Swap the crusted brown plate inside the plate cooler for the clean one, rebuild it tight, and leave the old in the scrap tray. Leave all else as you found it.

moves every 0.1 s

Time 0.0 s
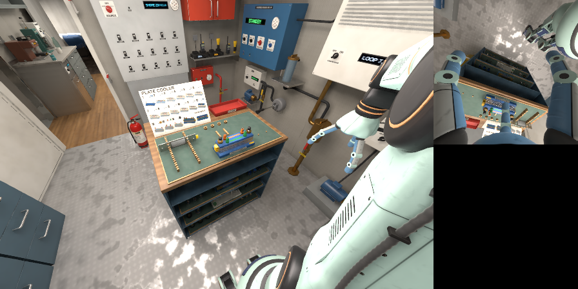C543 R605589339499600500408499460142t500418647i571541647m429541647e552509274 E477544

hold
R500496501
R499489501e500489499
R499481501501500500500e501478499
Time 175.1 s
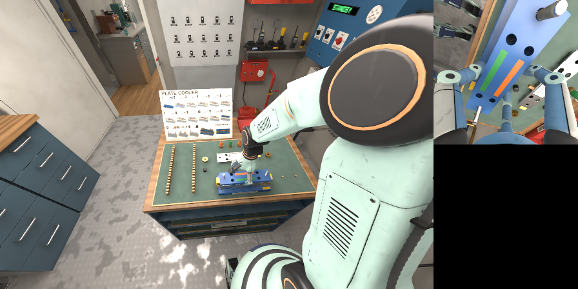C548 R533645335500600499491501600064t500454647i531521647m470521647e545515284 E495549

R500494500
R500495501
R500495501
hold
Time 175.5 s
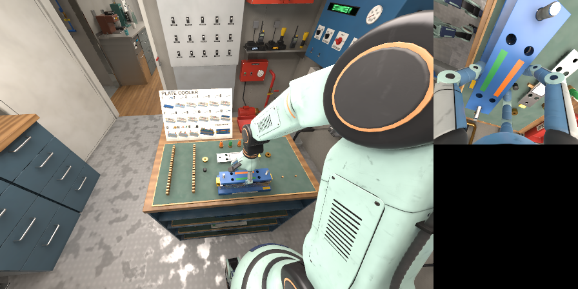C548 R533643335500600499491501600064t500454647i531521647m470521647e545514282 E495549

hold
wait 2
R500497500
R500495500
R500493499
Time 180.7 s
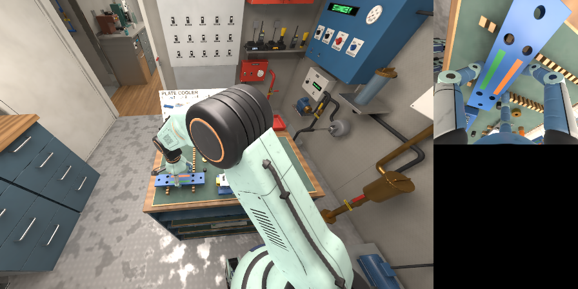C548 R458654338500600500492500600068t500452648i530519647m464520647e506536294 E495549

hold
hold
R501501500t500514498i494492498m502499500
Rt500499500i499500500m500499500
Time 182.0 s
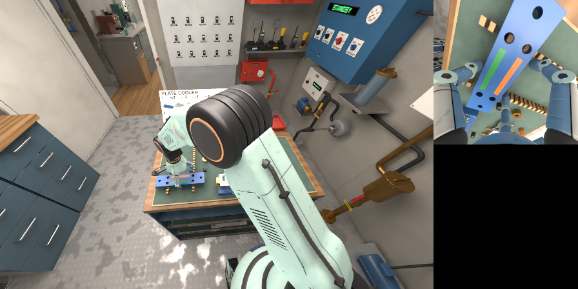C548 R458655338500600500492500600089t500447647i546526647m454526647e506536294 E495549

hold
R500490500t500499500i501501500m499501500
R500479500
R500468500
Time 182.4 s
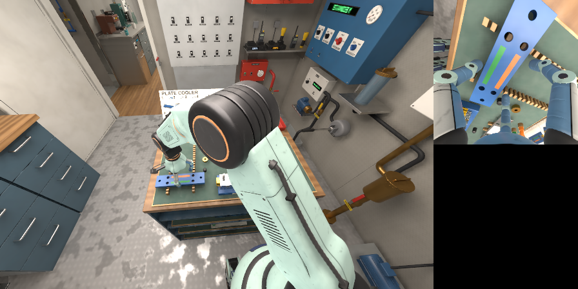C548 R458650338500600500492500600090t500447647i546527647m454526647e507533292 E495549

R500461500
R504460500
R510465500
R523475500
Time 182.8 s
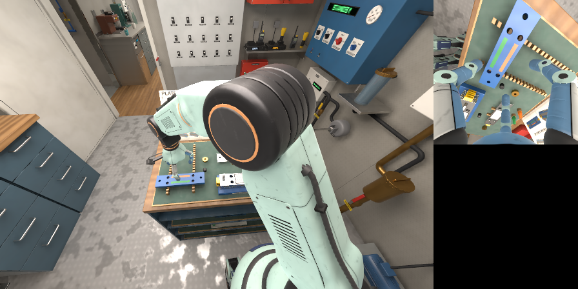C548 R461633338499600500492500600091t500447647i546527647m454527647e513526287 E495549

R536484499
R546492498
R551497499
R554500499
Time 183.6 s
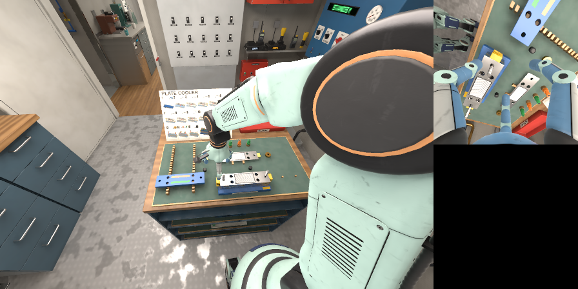C548 R505630336499600500491500600091t500447647i546527647m454527647e536513278 E495549

R554500498
R554500499
R552500499
R541502499
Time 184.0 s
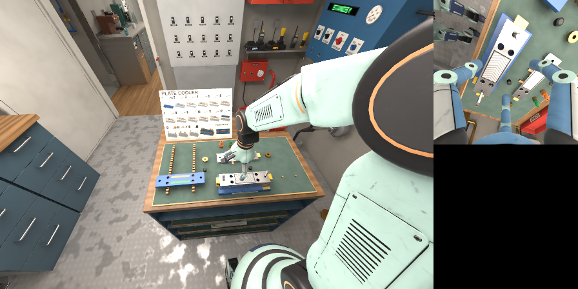C548 R526630335499600500491500600091t500447647i546527647m454527647e545510273 E495549

R528504499
R514504500
hold
hold
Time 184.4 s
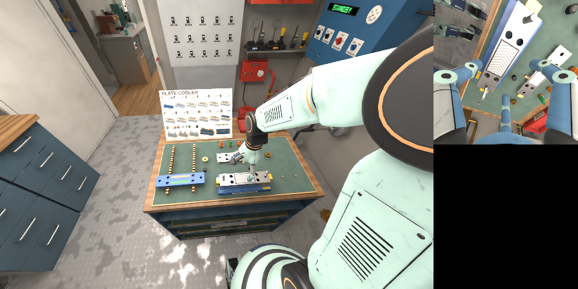C548 R533631335499600500491500600091t500447647i546527647m454527647e547510273 E495549

hold
hold
hold
hold
R500512500
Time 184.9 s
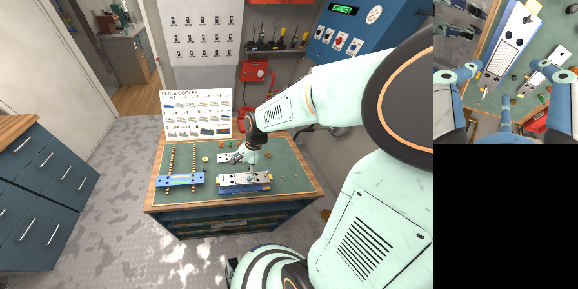C548 R533632335500600500491500600091t500447647i546527647m454527647e547510273 E495549

R500525499
R499528500
R499526500501500500500
R500522499
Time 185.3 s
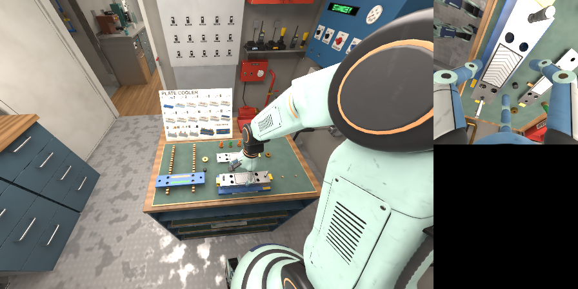C548 R533643335500600500491500600091t500447647i546527647m454527647e545513281 E495549

R500518499
R500516499
R500514500
R500508500
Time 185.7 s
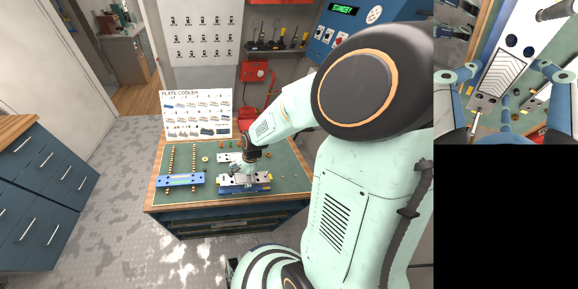C548 R533650335500600500491500600091t500447647i546527647m454527647e544516286 E495549

hold
hold
hold
hold
Rt500510500i488493500m512493500
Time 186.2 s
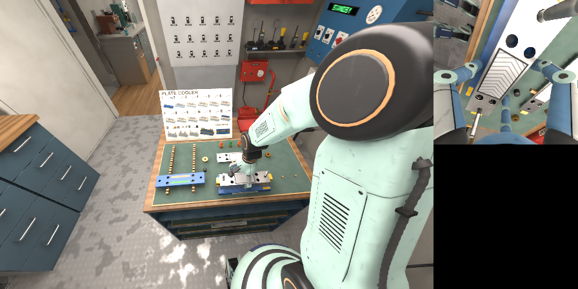C548 R533650335500600501491499600091t500447647i546527647m454527647e544516287 E495549

hold
Ri489494500m511494500
Rt500506500i488491499m512491499
Rt500509499i487488498m514488497
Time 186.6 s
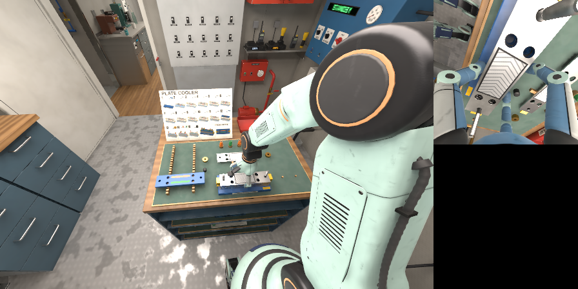C548 R533650335500600501491499600071t500453647i535523647m465523647e544516287 E495549

Rt500512498i487486496m513486496
Rt500515497i491485496m509486496
Rt500518496i495484496m504485496
Rt500522495i499484496m500484496
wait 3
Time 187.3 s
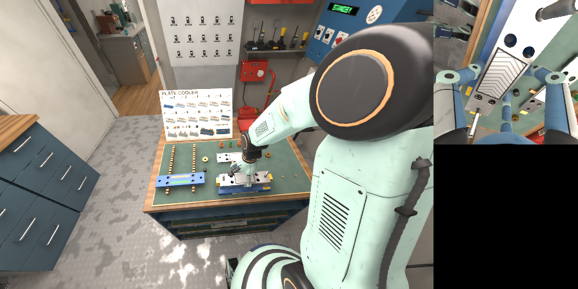C548 R533650335500600501491499600065t500453647i531521646m469521645e544516287 E495549

R500499499
R500497499
R500496499
R500495499t500507500i506498502m494499502
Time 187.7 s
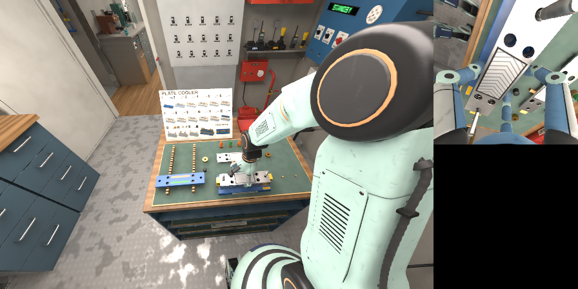C548 R533649335500600501491499600065t500453647i531521646m469520645e544516286 E495549

R500495500t500511500i509497503m491498503
R500495500t500515499i511496503m490496503
Rt500519497i509493500m492493501
Rt500520496i504490498m498490499
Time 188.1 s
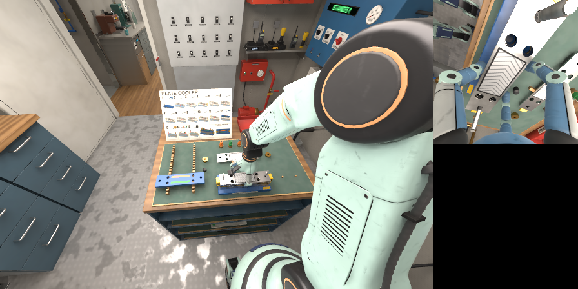C548 R533648335500600501491499600075t500455648i540523649m461523649e544515285 E495549

Rt500521494i501488497m502488497
hold
hold
R500500501t500503499
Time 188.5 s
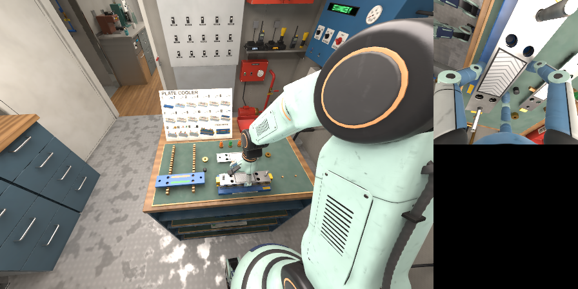C548 R533648335500600501491499600074t500455647i540522647m462522647e544515285 E495549

R500502501t500505499
R500503500t500508500
R500504499t500514499
R500504498t500520498
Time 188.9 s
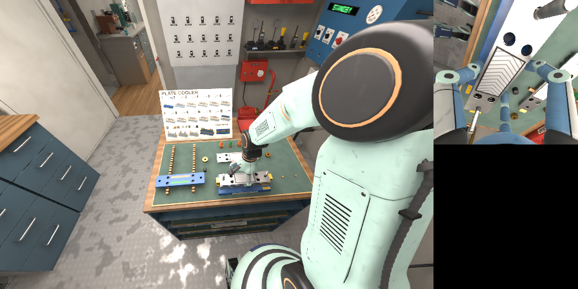C548 R533649336500600501491499600075t500451647i540520647m462520647e544516286 E495549

R500504498t500524496
hold
R500504499
Rt500506499
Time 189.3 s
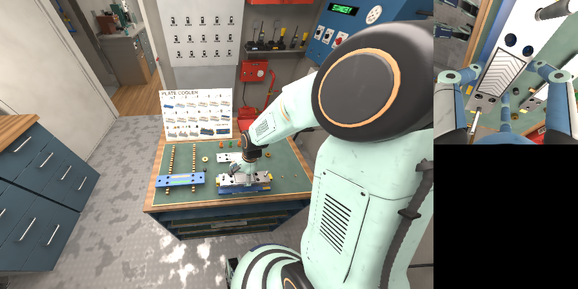C548 R533649336500600501491499600075t500454647i541521647m462521647e544516286 E495549

R500504500t500509498
Rt500513497
Rt500518496
Rt500515497i499495500m502495500
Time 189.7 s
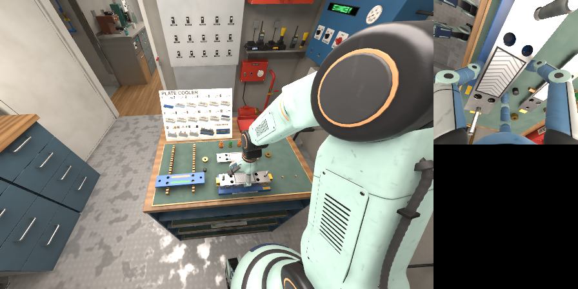C548 R533649336500600501491499600075t500452647i541520646m462520647e544516286 E495549

Rt500505500i500498500m500498500
Rt500498501i501500500m499500500
Rt500495501i503500500m497500500
Rt500494500i505501500m495501500
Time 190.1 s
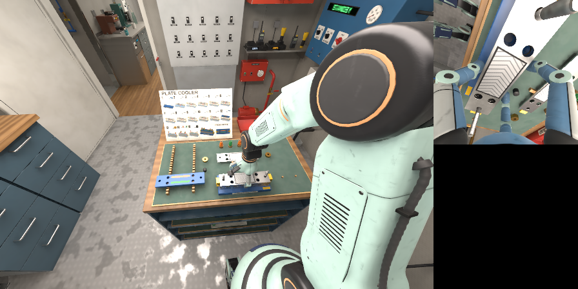C548 R533650335500600501491499600078t500450647i541522647m461522647e544516287 E495549

Rt500493500i507504500m490505500
Rt500498500i507505500m491506500
Ri503504500m495504500
R500500500499500500500i500502500m500501500
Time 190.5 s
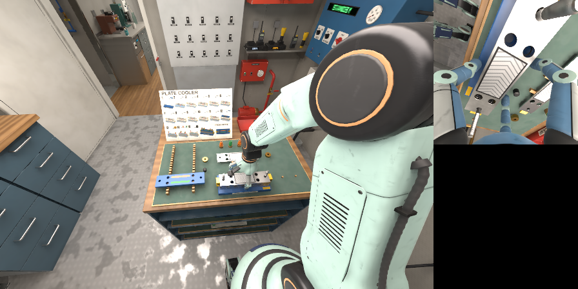C548 R533650335500600501491499600094t500445647i548527647m452527647e544516287 E495549

hold
R501501500i499500500
hold
R500500500
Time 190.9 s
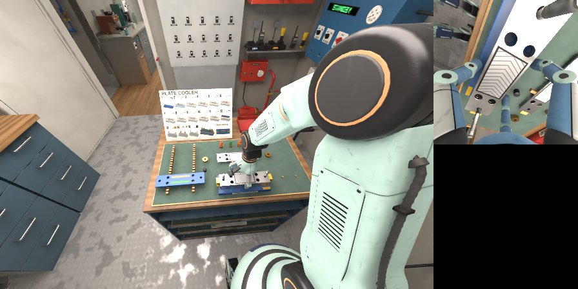C548 R533650335500600500491500600093t500446647i547527647m453527647e544517287 E495549

hold
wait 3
Rt500511500i487492500m513493500
hold
hold
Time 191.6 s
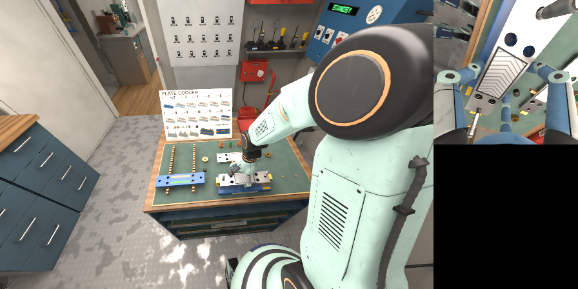C548 R533650335500600500491500600075t500452648i538523647m462523647e544517287 E495549

Rt500509498i493496499m507495499
Rt500513497i491493499m508493498
Rt500517496i490491498m509491497
Rt500520495i490489498m509489497
Rt500523494i492487497m508487497
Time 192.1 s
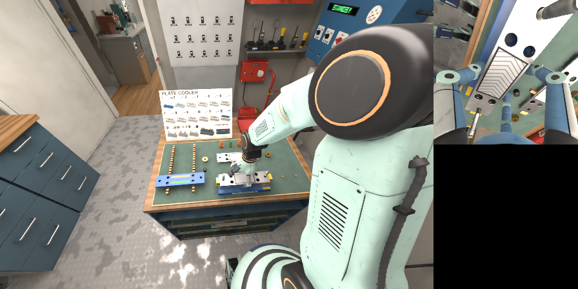C548 R533650335500600500491500600068t500454646i533522647m467522646e544517287 E495549

Rt500525494i493485497m507485497
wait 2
R500499500
R500497500
R500496500
R500496500
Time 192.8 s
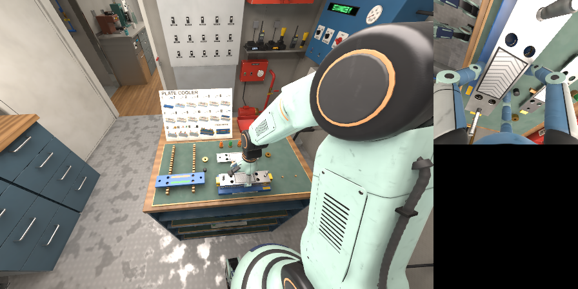C548 R533649335500600500491500600067t500454646i532522647m467522646e544516287 E495549

R501496500
R501496500
R500497500
R500497500
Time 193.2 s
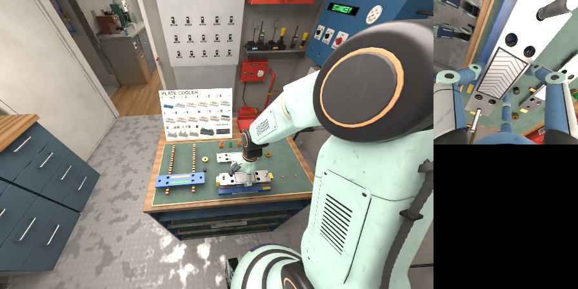C548 R533648335500600500491500600067t500454646i532522647m467522646e544516286 E495549

hold
hold
hold
R499498500
hold
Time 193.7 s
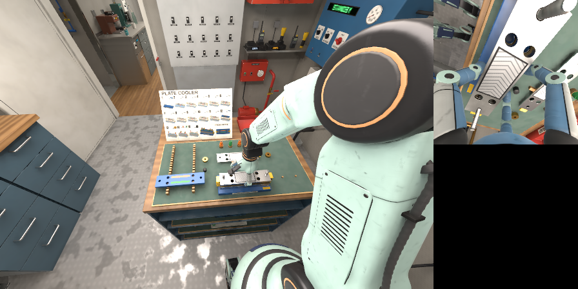C548 R533648335500600500491500600067t500454646i532522647m467522646e544516285 E495549

R500497500
R501497500
R500495500
R500494500
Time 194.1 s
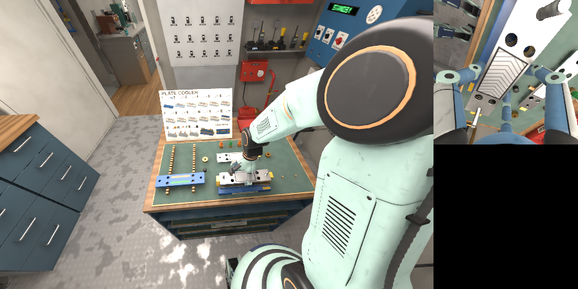C548 R533646335500600500491500600067t500454646i532522647m467522646e545515285 E495549

R500493500
R500493500
R500493500
R500493500
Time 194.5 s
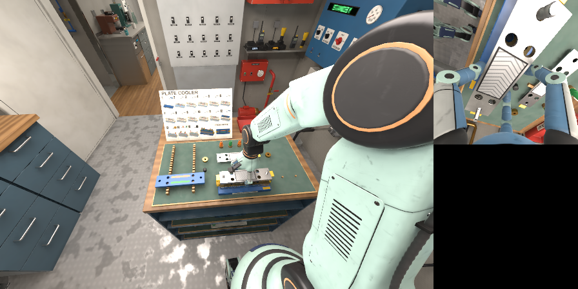C548 R533644335500600500491500600067t500454646i532522647m467522646e545514283 E495549

R500493500499500500500
R500493500
R500493500
R500493500
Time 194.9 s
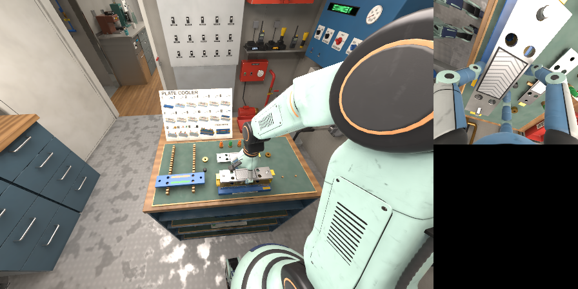C548 R533641335500600499491501600067t500454646i532522647m467522646e545513281 E495549

R500493500
R500493500
R500494499
R500496499
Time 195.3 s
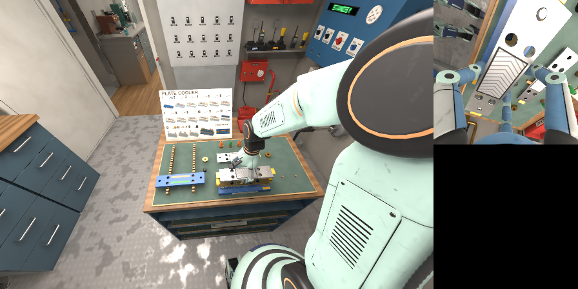C548 R533638335500600499491501600067t500454646i532522647m467522646e546512279 E495549

hold
hold
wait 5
R500497500
R500495500
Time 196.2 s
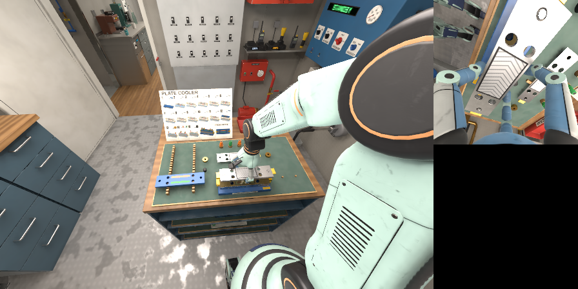C548 R533638335500600499491501600067t500454646i532522647m467522646e546512278 E495549

R500494500
R500493500
R500493500
R500494500
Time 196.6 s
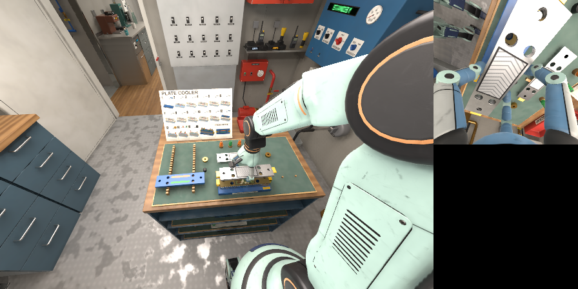C548 R533635335500600499491501600067t500454646i532522647m467522646e546511277 E495549

R500495500
R500494500
R500492500
R500491500
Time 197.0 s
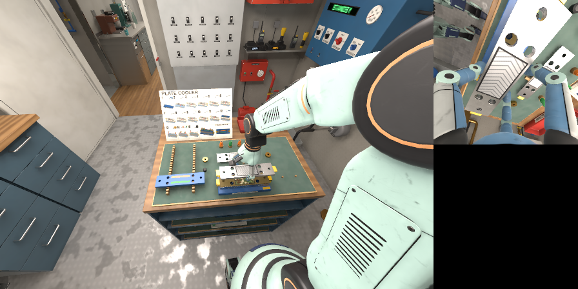C548 R533633335500600499491501600067t500454646i532522647m467522646e547511275 E495549

R500490500
R499489500
R494488500
R486487500
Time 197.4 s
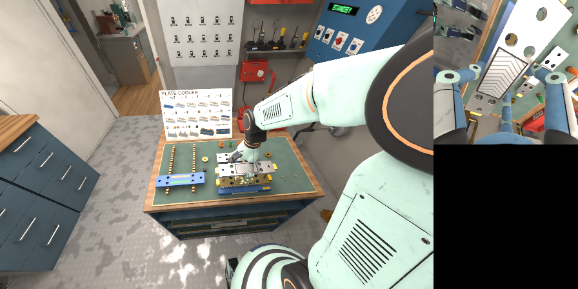C548 R531628335500600499491501600067t500454646i532522647m467522646e547510272 E495549

R473491501
R461497501
R456500501
R456499502
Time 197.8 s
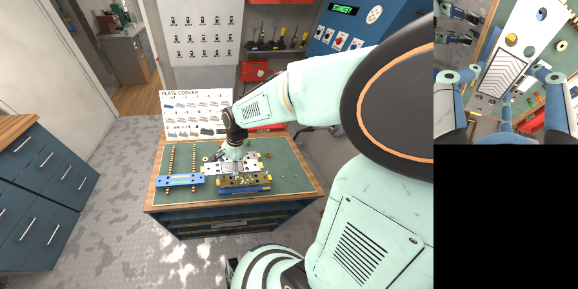C548 R515627336500600499491501600067t500454646i532522647m467522646e543511274 E495549

R456499501
R457500501
R456500501
R456499501500499501500
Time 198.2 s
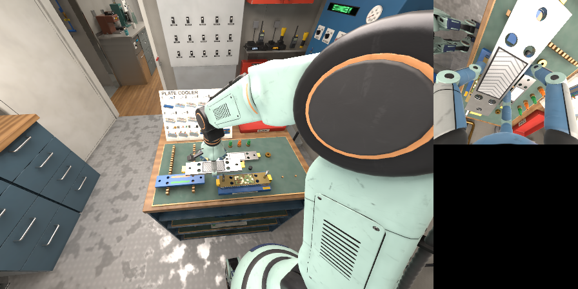C548 R495627336500600499491501600067t500454646i532522647m467522646e535514278 E495549

R457499501
R457499501
R456500501
R457500501
